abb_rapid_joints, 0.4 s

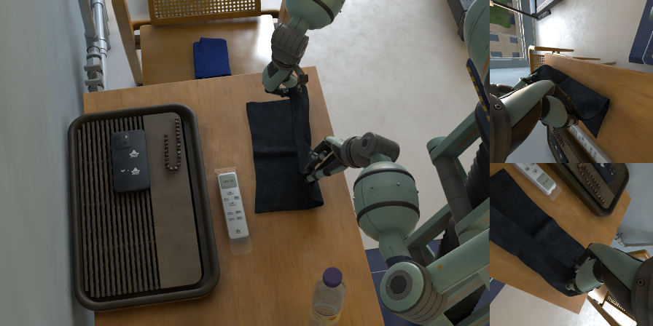R joints 56 64 -85 110 57 -80 52, 391 -352 91, -58 -16 -80, 81 -14 -57, 0, tips 14 39 125, 23 49 125, 7 51 126, -10 43 56. L joints 49 14 -94 110 13 -67 -21, 403 -106 102, 73 10 -67, 20 91 36, 0, tips 16 -41 125, 25 -51 126, 7 -49 127, -10 -43 56. Torso joints 482. Camera 691 818 1578, -8 -55 -83, -99 15 0
T_ROB_R: MoveAbsJ [56.1,63.9,-84.8,109.7,56.9,-79.8,52.5], vmax, fine, tool0;
T_ROB_R: g_MoveTo 0.0;
T_ROB_R: Set_thumb [13.7,39.4,124.9];
T_ROB_R: Set_index [23.0,48.6,125.2];
T_ROB_R: Set_middle [6.9,50.6,125.9];
T_ROB_R: Set_ring [-10.1,43.0,55.6];
T_ROB_L: MoveAbsJ [49.2,13.6,-94.4,110.1,12.8,-67.1,-20.6], vmax, fine, tool0;
T_ROB_L: g_MoveTo 0.0;
T_ROB_L: Set_thumb [16.2,-41.1,125.1];
T_ROB_L: Set_index [25.1,-51.5,125.7];
T_ROB_L: Set_middle [6.7,-48.9,126.7];
T_ROB_L: Set_ring [-9.8,-42.6,55.7];
Set_torso [482.2];

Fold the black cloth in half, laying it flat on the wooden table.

T_ROB_R: MoveAbsJ [55.8,58.3,-84.3,99.7,56.9,-77.7,49.0], vmax, fine, tool0;
T_ROB_R: Set_thumb [19.5,76.7,104.7];
T_ROB_R: Set_index [18.3,31.4,116.7];
T_ROB_R: Set_middle [3.8,32.4,114.3];
T_ROB_R: Set_ring [-10.1,42.8,55.8];
T_ROB_L: MoveAbsJ [47.7,12.7,-93.0,100.2,8.0,-60.0,-19.9], vmax, fine, tool0;
T_ROB_L: Set_thumb [19.8,-78.5,104.7];
T_ROB_L: Set_index [19.3,-34.1,116.7];
T_ROB_L: Set_middle [3.6,-29.8,114.6];
T_ROB_L: Set_ring [-9.8,-42.7,55.6];
